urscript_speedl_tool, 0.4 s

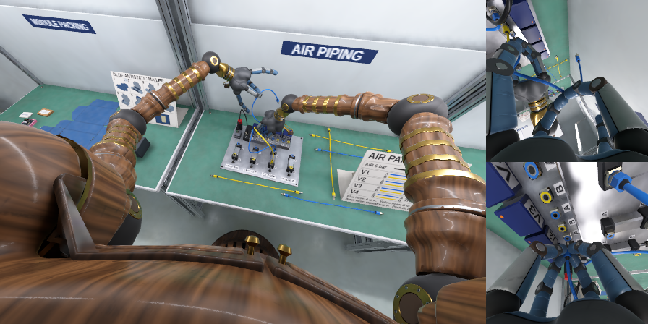R 126 770 659, -30 93 22, -94 -26 -21, 9, tips 0 -14 178, 15 0 179, 1 15 178, -14 -1 178. L 89 565 744, 80 60 9, -23 16 96, 0, tips 0 6 164, 115 0 177, -1 -11 164, -116 0 177. Base. Camera 871, 0 86 50, 100 0 0

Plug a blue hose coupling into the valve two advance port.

speedl(in_tool([0.009, -0.009, 0.027, -0.03, -0.01, 0.01]), a=5) # right
rq_move(255) # right
set_thumb([0.000, 0.000, 0.000]) # right
set_index([0.000, 0.000, 0.000]) # right
set_middle([0.000, 0.000, 0.000]) # right
set_ring([0.000, 0.000, 0.000]) # right
speedl(in_tool([0.000, 0.000, 0.000, 0.00, 0.00, 0.00]), a=5) # left
rq_move(255) # left
set_thumb([0.000, 0.000, 0.000]) # left
set_index([0.000, 0.000, 0.000]) # left
set_middle([0.000, 0.000, 0.000]) # left
set_ring([0.000, 0.000, 0.000]) # left
set_base([0.000, 0.000, 0.000])
